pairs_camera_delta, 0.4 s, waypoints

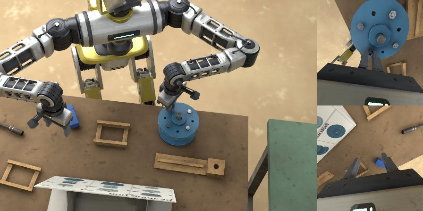R -340 76 1711, -6 53 85, -87 -44 22, 65. L 43 6 1851, -4 53 85, -60 66 -45, 12. Base. Camera 2466, 6 -53 -84

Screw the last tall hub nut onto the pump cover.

R: position x=+0 y=+0 z=+0 | L: position x=-1 y=+2 z=+4 rotation rx=+0.0 ry=-0.1 rz=+0.0 grip=-12 | base forward=+0 left=+0 turn_left=+0.0
